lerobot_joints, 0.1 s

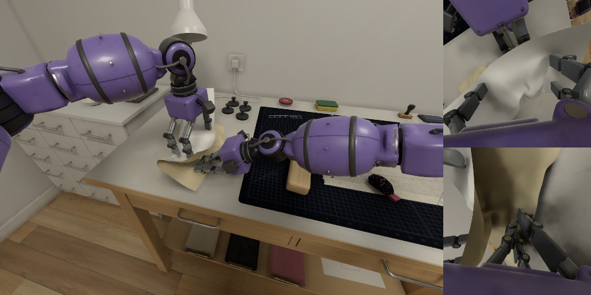R joints 113 46 -96 94 -41 14 34, 597 198 14, 7 85 -52, -4 -52 -85, 2. L joints 99 77 -58 100 -86 90 -55, 612 216 90, 6 -8 -99, -97 22 -8, 128. Torso joints 394. Camera 197 22 430, 75 21 -63, 26 -96 0
{"right_j1.pos": 112.6, "right_j2.pos": 46.3, "right_j3.pos": -96.1, "right_j4.pos": 93.6, "right_j5.pos": -41.3, "right_j6.pos": 14.3, "right_j7.pos": 33.9, "right_grip.pos": 1, "left_j1.pos": 99.4, "left_j2.pos": 76.6, "left_j3.pos": -58.0, "left_j4.pos": 100.4, "left_j5.pos": -85.8, "left_j6.pos": 89.9, "left_j7.pos": -55.5, "left_grip.pos": 100, "t1.pos": 394.1}

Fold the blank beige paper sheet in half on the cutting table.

{"right_j1.pos": 108.4, "right_j2.pos": 46.1, "right_j3.pos": -89.7, "right_j4.pos": 90.3, "right_j5.pos": -44.0, "right_j6.pos": 22.6, "right_j7.pos": 31.4, "right_grip.pos": 4, "left_j1.pos": 99.0, "left_j2.pos": 76.9, "left_j3.pos": -58.0, "left_j4.pos": 100.6, "left_j5.pos": -85.4, "left_j6.pos": 89.9, "left_j7.pos": -56.0, "left_grip.pos": 99, "t1.pos": 394.2}
